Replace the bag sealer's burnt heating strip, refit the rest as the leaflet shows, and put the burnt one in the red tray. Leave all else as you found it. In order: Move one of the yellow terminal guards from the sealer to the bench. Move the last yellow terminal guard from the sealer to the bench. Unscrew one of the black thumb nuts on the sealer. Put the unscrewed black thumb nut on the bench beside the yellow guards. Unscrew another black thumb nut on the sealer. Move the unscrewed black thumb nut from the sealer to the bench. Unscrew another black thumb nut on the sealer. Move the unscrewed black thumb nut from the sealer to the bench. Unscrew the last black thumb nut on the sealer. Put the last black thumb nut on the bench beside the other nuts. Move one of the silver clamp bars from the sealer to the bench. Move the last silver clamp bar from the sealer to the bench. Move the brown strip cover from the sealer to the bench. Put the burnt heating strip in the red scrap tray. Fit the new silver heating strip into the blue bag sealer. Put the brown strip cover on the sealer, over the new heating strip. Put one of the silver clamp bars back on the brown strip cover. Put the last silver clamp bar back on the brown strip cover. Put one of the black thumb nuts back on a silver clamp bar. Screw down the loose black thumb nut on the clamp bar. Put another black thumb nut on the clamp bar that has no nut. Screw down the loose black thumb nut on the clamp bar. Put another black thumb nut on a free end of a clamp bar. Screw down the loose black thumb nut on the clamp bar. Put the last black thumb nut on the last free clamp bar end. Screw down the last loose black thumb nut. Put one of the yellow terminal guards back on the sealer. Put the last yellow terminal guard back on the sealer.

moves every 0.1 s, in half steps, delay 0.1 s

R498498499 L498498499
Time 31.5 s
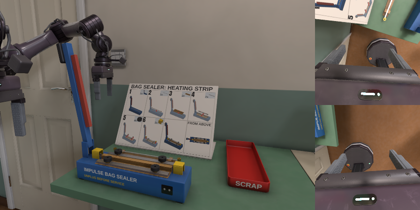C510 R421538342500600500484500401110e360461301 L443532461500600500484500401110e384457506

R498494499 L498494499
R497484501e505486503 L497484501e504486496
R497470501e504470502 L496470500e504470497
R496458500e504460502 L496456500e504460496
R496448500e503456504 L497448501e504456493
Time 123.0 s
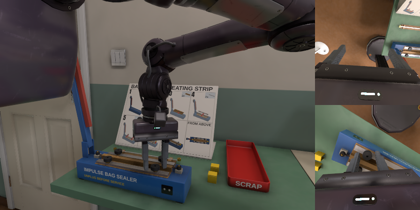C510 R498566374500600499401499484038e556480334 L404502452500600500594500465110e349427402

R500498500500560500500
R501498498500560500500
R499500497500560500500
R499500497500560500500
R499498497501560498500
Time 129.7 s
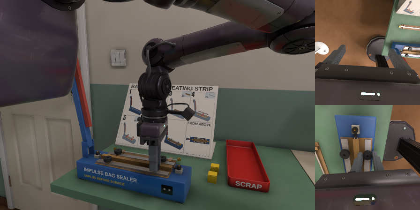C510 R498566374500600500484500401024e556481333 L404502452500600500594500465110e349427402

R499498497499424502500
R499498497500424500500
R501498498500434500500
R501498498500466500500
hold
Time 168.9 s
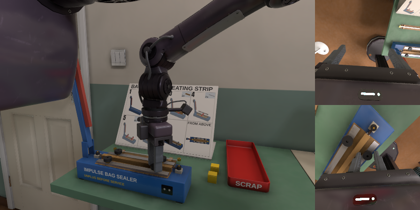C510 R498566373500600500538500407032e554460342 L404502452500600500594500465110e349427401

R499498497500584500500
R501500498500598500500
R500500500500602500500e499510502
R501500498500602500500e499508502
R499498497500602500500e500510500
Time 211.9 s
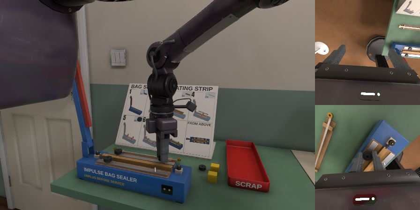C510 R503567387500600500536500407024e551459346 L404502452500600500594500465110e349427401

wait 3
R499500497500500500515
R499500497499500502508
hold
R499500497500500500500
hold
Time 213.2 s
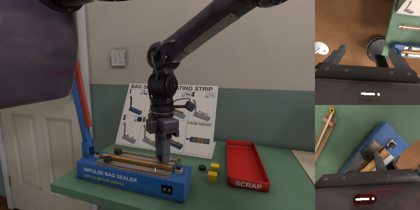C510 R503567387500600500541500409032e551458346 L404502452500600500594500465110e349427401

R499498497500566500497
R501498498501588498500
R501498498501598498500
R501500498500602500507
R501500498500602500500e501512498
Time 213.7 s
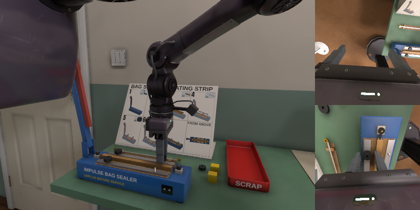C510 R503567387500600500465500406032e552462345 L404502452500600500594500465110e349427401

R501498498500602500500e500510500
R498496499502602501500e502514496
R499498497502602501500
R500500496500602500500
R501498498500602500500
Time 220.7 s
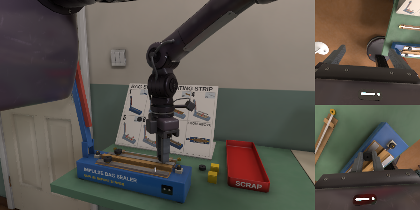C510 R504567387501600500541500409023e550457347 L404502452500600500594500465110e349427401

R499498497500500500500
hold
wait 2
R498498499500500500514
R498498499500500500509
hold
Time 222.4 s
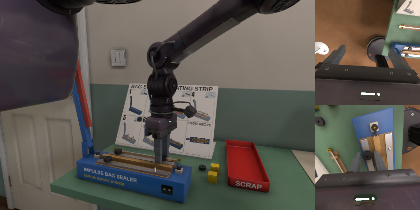C510 R503567387500600500451499413032e552462345 L404502452500600500594500465110e349427401

R501498498500602500500
R499498497500602500500
R499500497500604500500
R499500497500604500500e500512500 Le506500505
R499498497500602500500e499508502
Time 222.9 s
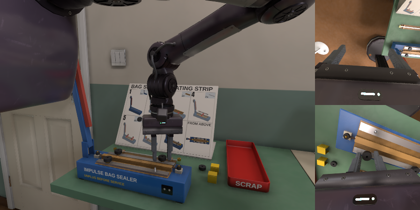C510 R503567387500600500400500503032e553467343 L404502452500600500594500465110e349427401

R500498500500602500500
R501500498500602500500
R499498497501602498500
R499498497501602498500
R499498497500602500500e500508500
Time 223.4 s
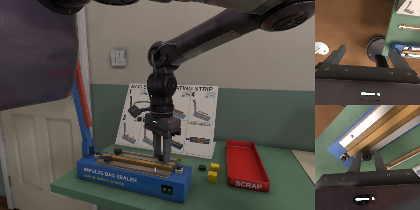C510 R503567387500600500448500585032e554470342 L404502452500600500594500465110e349427401

R499500497500602500500e499506502
R498498499500602500500e499508502
R499498497500602500500e497496505
R501498498500602500500e498494504
R501498498500602500500e500504500
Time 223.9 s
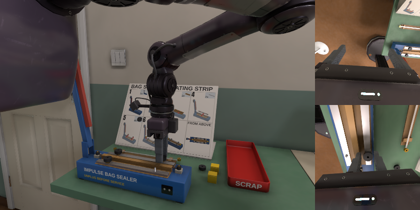C510 R503567387500600500543500590032e554472342 L404502452500600500594500465110e349427401

R499500497500602500500e500510500
R499500497500602500500e497496505
R499498497500602500500e497494505
R499498497500590500500e499504502
R499500497500570500500e500508500
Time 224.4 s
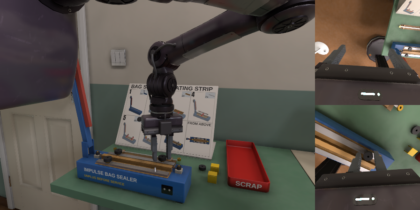C510 R503567387500600500599500515032e554471342 L404502452500600500594500465110e349427401

R499498497500542500500
hold
hold
hold
R503500499
R503500499502500501496
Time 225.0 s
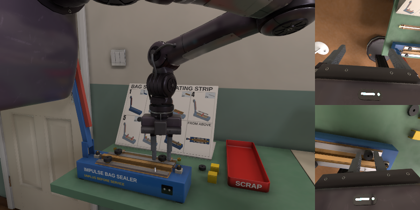C510 R503567387500600500599500489032e554473341 L404502452500600500594500465110e349427401

R501500498
R501500498500500500500
R501498498500500500496
hold
R498498499500500500496
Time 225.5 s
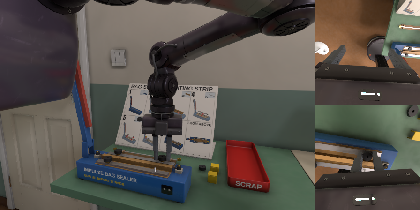C510 R503567387500600500599500489025e555473341 L404502452500600500594500465110e349427401

hold
hold
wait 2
R499498497500474500500
R499498497500444500500
R499498497500420500500
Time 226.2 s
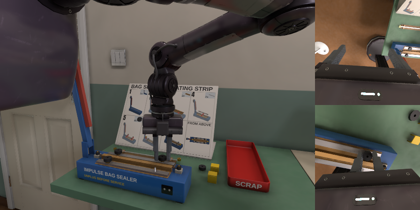C510 R503567387500600500600500503024e554472341 L404502452500600500594500465110e349427401

R498498499500406500500e495486511
R498498499500400500500e494482513
R498498499500398500500e498484508
R498498499500398500500e499488506
R498496499500398500500e497486505 Le507502504
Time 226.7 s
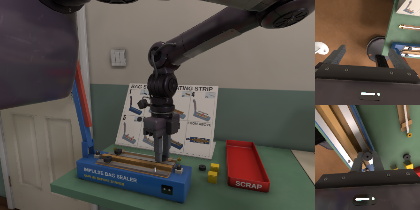C510 R503567387500600500558500582024e554469343 L404502452500600500594500465110e349427401

R498496499502396501500e497484505
R499496497502396501500e497484505
R499496497500398500500e497486505
R499496497500398500500e493486510
R501496498500398500500e494484508
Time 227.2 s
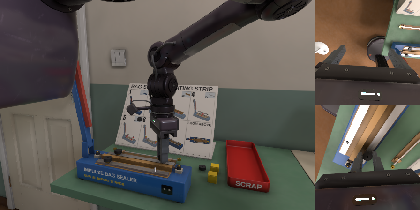C510 R503567387500600500463500593024e553465344 L404502452500600500594500465110e349427401

R500496500500398500500e493484510
R500496500500398500500e493484510
R500496500500398500500e493482510
R498494499502398501500e494482508
R498494499502398501500
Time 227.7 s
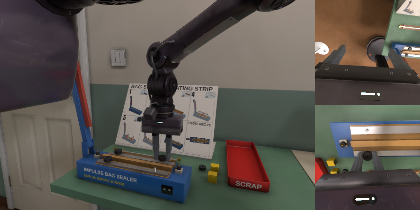C510 R503567387500600499402500520024e552461346 L404502452500600500594500465110e349427401

R498494499500398500500e500500500
R498494499500396500500
R498494499502396501500
R498494499502398501500e500500500
R498494499500398500500e502504501
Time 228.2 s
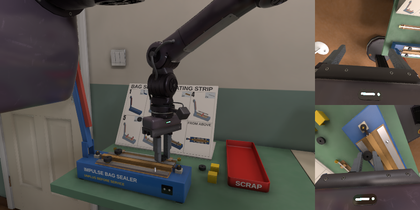C510 R503567387500600500423500436024e551458346 L404502452500600500594500465110e349427401

R498494499500398500500
R498492499500398500500e500500500
R499496497500400500500e501504498
R499498497500414500500
R501498498500436500500
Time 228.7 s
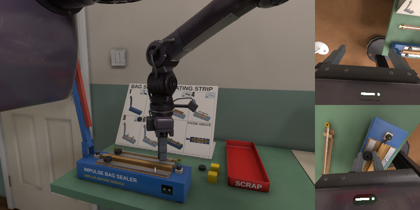C510 R503566387500600500519500402024e551459346 L404502452500600500594500465110e349427401

R501500498500464500500
R499500497
hold
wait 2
R499496497
R501494498
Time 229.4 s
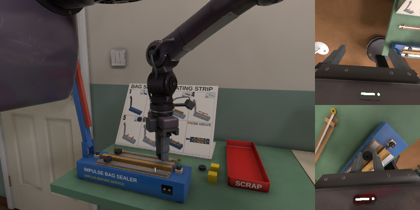C510 R503566387500600500541500409024e551458346 L404502452500600500594500465110e349427401

R501490498
R499486497500502500500
R501486498500510500500
R504486500500520500500
R507486499500528500500
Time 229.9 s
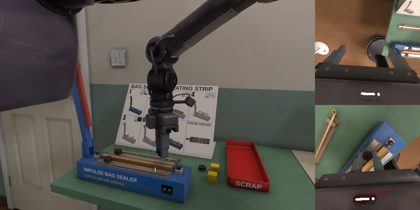C510 R503563387500600500537500407024e551457345 L404502452500600500594500465110e349427401

R508488497500534500500
R507488499500536500500
R507488499500536500500
R509490500500536500500
R509490500500536500500
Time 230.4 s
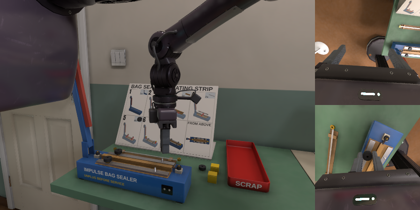C510 R505560388500600500506500400024e553457342 L404502452500600500594500465110e349427401

R511494501500536500500
R513498500500536500500e503498495
R513498500502536501500
R511498501502536501500
R511500501500536500500
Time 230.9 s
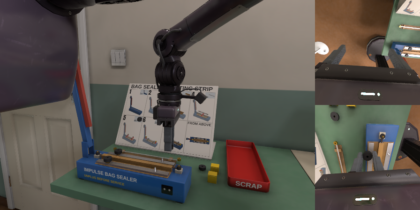C510 R509559388500600500471500404024e554457340 L404502452500600500594500465110e349427401

R511500501501536498500
R512498499501536498500
R512498499500536500500
R511498501500536500500
R513500502500534500500
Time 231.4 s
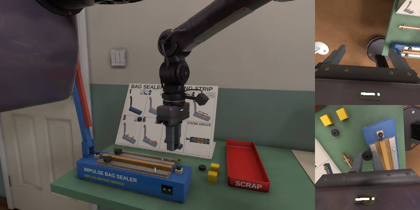C510 R512559389500600500440500420024e556459338 L404502452500600500594500465110e349427401

R513500502500536500500
R512500499500536500500
R512498499500536500500
R513498502500536500500e500498500
R513498502500536500500
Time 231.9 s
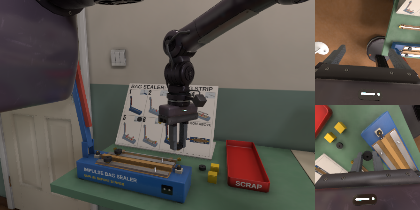C510 R515559390500600500418500443024e557461336 L404502452500600500594500465110e349427401

R511498501500536500500
R511500501500536500500
R511500501501536498500
R512500499501536498500
R511500501500536500500
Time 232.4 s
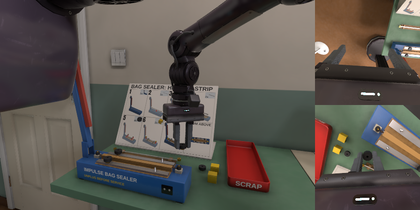C510 R518559391500600500403500475024e557461334 L404502452500600500594500465110e349427401

R511500501500536500500
R511502501500536500500
R509504500500536500500
R510504498500536500500
R512502499500534500500e499500502
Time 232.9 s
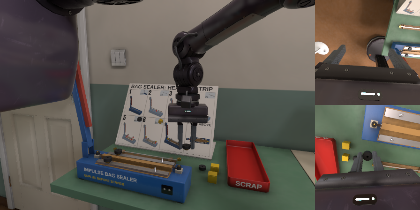C510 R522560391500600500401500514024e558463333 L404502452500600500594500465110e349427401

R511502501500534500500e498498504
R511502501501536498500
R511502501501536498500
R511502501500536500500
R509504500500536500500
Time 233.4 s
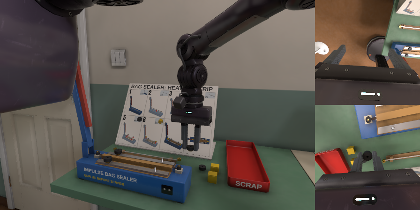C510 R525561392500600500412500547024e558464332 L404502452500600500594500465110e349427401

R510504498502536501500
R512502499502536501500
R511502501500536500500
R511504501500536500500
R509504500500536500500
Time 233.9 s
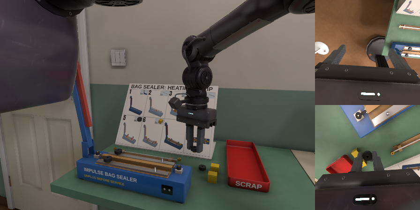C510 R528562392500600500434500575024e559466331 L404502452500600500594500465110e349427401

R509504500500536500500
R509504500500536500500e500500504
R509508500500536500500
R504512500501536498500
R503514499501536498500
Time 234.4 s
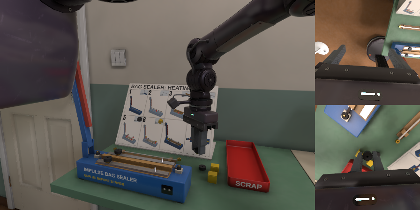C510 R531564393500600500464500593024e559467330 L404502452500600500594500465110e349427401

R503514499500536500500
R503514499500536500500
R503514499500536500500
R503514499500536500500
R503514499500534500500
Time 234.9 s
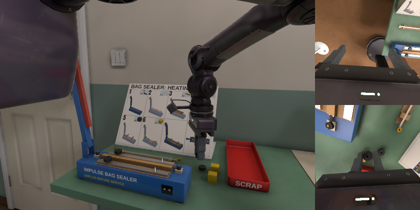C510 R532568393500600500495500600024e559470331 L404502452500600500594500465110e349427401

R503514499500534500500
R504514497500536500500
R502516496500534500500e498506504
R501524498502522501500e496508512
R501534498500510500500
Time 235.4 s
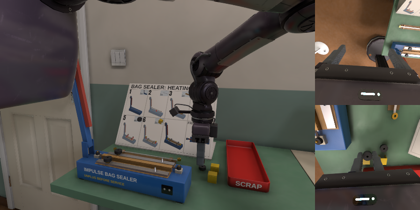C510 R533573393500600500532500595024e558473331 L404502452500600500594500465110e349427401

R500538500
R497536501
R497528496
R499516497
hold
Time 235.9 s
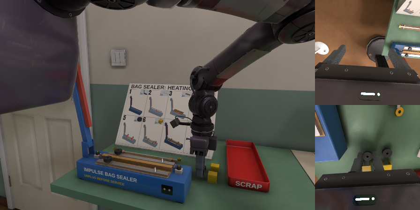C510 R533583394500600499537501593024e557477334 L404502452500600500594500465110e349428401

hold
hold
hold
R498500499
R498502499
R499502497
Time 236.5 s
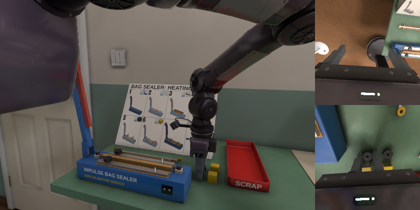C510 R533584394500600500536500593024e557477334 L404502452500600500594500465110e349428401

R499502497
R499502497
R499498497
hold
R500498500
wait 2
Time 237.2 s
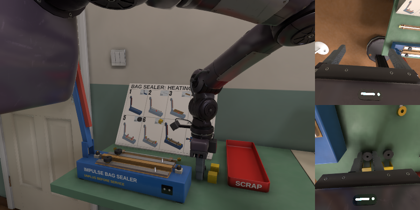C510 R533585393500600499537500593024e557477334 L404502452500600500594500465110e349428401

hold
R499498497503500499515
R499498497503500499509
R499500497500500500500
hold
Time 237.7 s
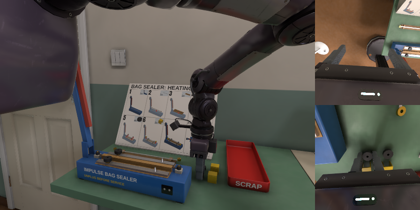C510 R533584394500600501536499593024e557477334 L404502452500600500594500465110e349428401

hold
hold
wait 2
R500492500e496490509 Le504492506
R500484500
R499474497
